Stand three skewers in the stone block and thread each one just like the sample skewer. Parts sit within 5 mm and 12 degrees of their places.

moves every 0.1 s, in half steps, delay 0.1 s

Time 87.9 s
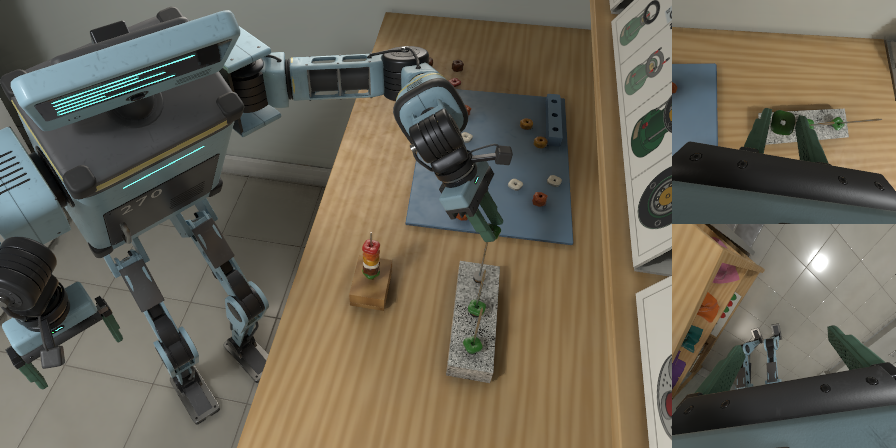C549 R396707363500600500422500438110e321645380 L563716427551582473454499411033e529694516

L497514504
L500524500
L499536498
L498548501
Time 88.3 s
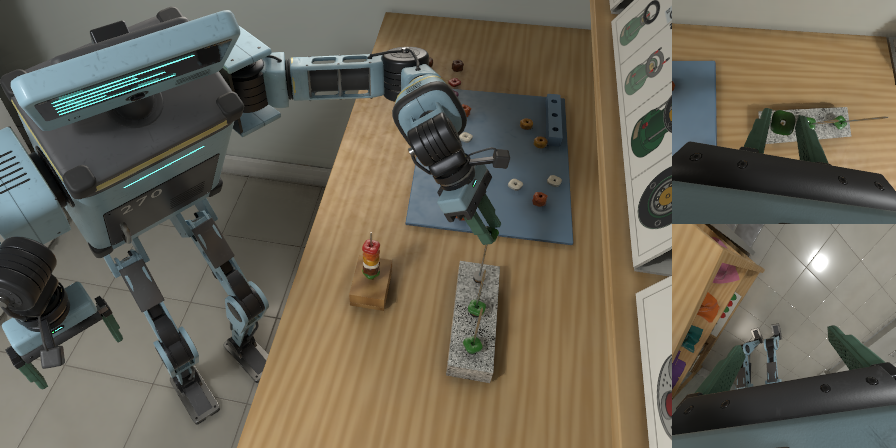C549 R396707363500600500422500438110e321645380 L562720427551582473454499411033e529696517

L497564504
L497576504
L498580501
L497576499
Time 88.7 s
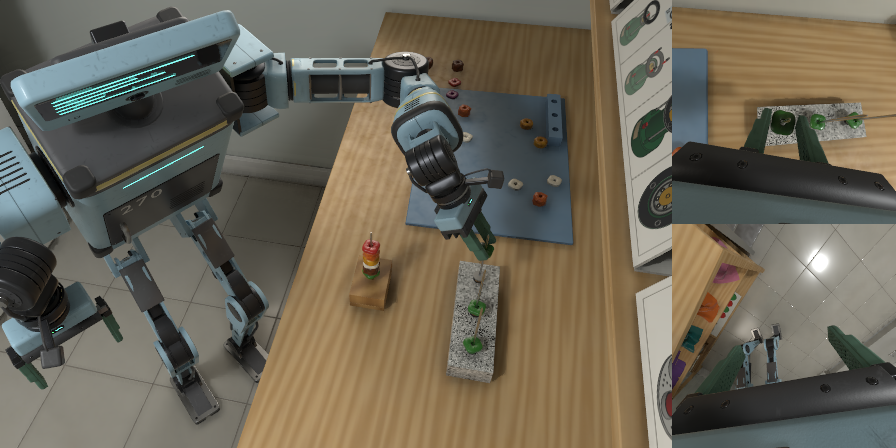C549 R396707363500600500422500438110e321645380 L562735428551582473454500411033e529702519

L498566501
L501552502e498512501
L503532501
L502516499
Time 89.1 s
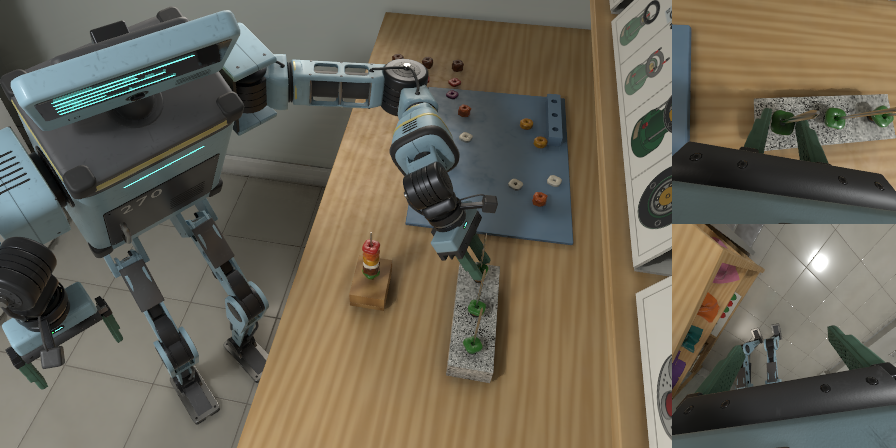C549 R396707363500600500422500438110e321645380 L562748428551582473454500411033e529705520

hold
hold
L500502500503500501515
L498500501
